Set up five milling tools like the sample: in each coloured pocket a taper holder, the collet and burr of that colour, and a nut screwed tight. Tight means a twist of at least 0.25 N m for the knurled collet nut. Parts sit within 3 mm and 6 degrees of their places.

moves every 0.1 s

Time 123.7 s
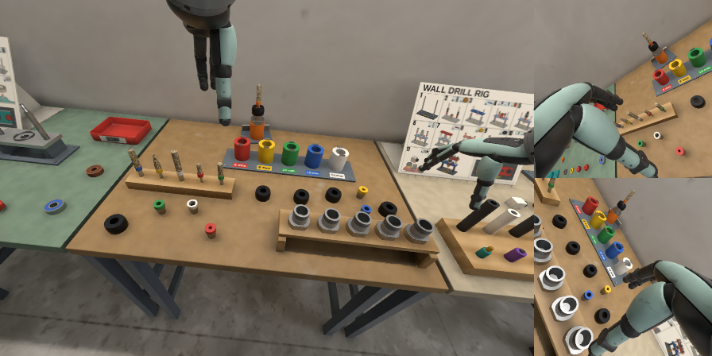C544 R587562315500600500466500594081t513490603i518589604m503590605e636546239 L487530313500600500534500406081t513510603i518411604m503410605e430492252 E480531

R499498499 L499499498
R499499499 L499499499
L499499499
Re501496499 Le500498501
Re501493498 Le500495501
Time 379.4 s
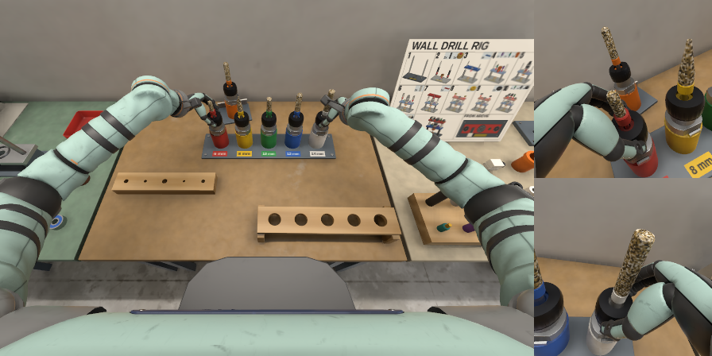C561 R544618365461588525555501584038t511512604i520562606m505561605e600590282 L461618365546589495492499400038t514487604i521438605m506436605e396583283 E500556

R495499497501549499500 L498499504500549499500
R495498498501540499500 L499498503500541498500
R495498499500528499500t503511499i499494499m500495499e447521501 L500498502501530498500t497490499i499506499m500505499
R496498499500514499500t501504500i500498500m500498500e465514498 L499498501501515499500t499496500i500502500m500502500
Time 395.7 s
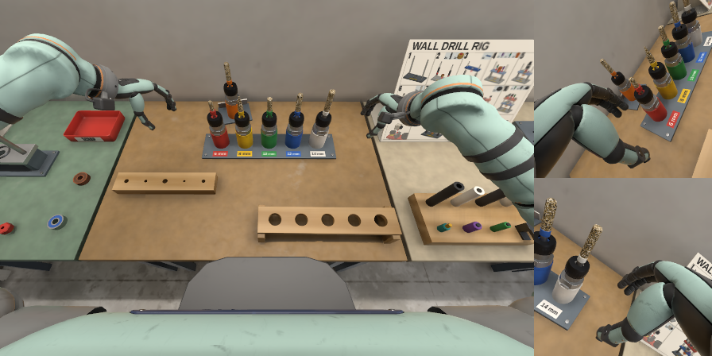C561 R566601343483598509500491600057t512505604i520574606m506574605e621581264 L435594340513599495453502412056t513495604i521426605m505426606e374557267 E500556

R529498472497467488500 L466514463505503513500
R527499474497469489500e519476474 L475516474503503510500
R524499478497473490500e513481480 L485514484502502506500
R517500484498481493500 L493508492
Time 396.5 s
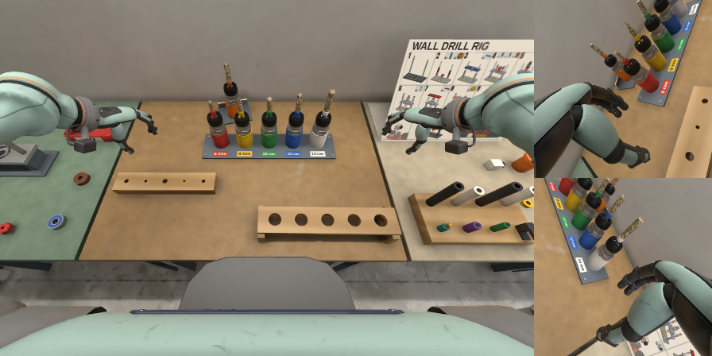C561 R580601330500600500450500586057t512505604i520574606m506574605e632568250 L425601330500600500450500413056t513495604i521426605m505426606e368550252 E500556

hold
hold
hold
hold
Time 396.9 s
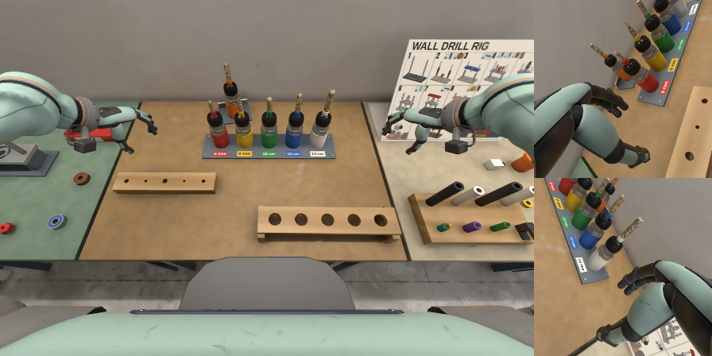C561 R580601330500600500450500586057t512505604i520574606m506574605e632568250 L425601330500600500450500413056t513495604i521426605m505426606e368550252 E500556

hold
L500499499
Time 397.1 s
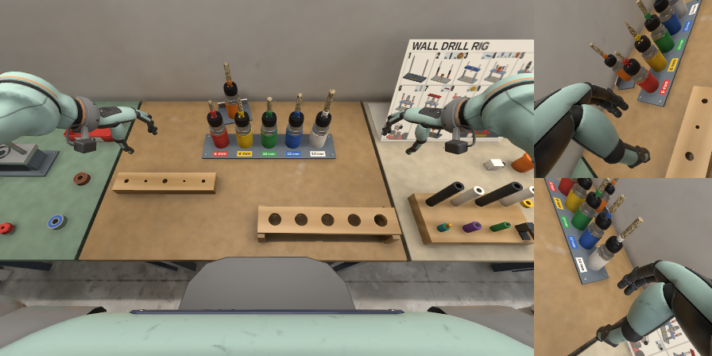C561 R580601330500600500450500586057t512505604i520574606m506574605e632568250 L425601330500600500450500413056t513495604i521426605m505426606e368550252 E500556

done
